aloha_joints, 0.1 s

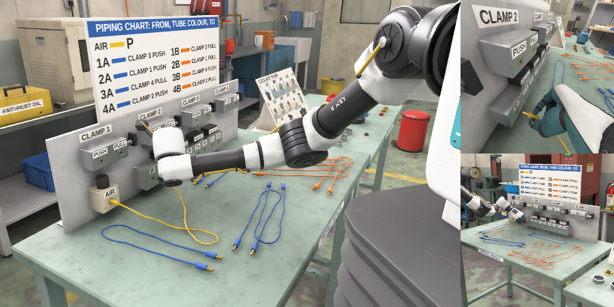R joints 4 45 74 -1 -86 141, 344 -691 64, 34 -36 -87, -73 -69 0, 0, tips 17 34 124, 16 56 125, 7 44 66, -10 42 59, -21 41 53. Torso joints 389. Base. Camera 430 251 528, -27 -88 -38, -96 29 1
[0.077, 0.780, 1.289, -0.020, -1.495, 2.455, 0.00, 0.017, 0.034, 0.124, 0.016, 0.056, 0.125, 0.007, 0.044, 0.066, -0.010, 0.042, 0.059, -0.021, 0.041, 0.053, 0.389, 0.000, 0.000, 0.000]

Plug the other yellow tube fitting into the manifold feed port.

[0.071, 0.783, 1.293, -0.016, -1.485, 2.449, 0.00, 0.017, 0.039, 0.123, 0.016, 0.051, 0.124, 0.007, 0.044, 0.065, -0.010, 0.042, 0.058, -0.021, 0.041, 0.053, 0.389, 0.000, 0.000, 0.000]
